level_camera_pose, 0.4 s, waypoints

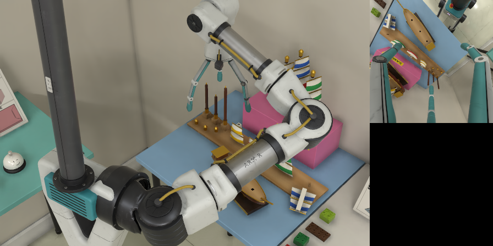R 59 940 1177, 0 100 0, -83 0 56, 175, tips 0 -94 200, 81 47 200, -81 47 200. Base. Camera 1230, -3 66 75, 100 4 0
R515735544500600500417500556175t500500500i500500500m500500500 B500500500

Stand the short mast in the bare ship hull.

R515741566499600500438500578138t500520500i482490500m517489500
